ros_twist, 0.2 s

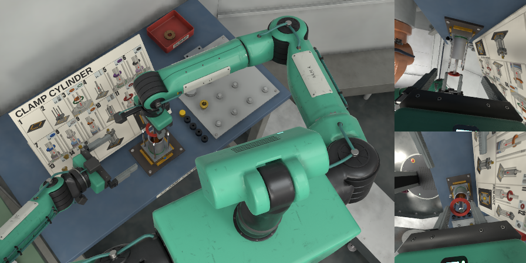R 478 19 174, 0 0 -100, 98 21 0, 49. L 464 134 138, 26 -94 -21, 96 26 0, 110. Base. Camera -90 230 1436, 36 -22 -91, -46 -89 4

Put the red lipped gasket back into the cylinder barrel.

right_twist: {linear: {x: 0.000, y: -0.001, z: -0.061}, angular: {x: 0.00, y: 0.00, z: 0.00}}
right_gripper: {position: 0.047}
left_twist: {linear: {x: 0.000, y: 0.000, z: 0.000}, angular: {x: 0.00, y: 0.00, z: 0.00}}
left_gripper: {position: 0.110}
cmd_vel: {linear: {x: 0.000, y: 0.000}, angular: {z: 0.00}}
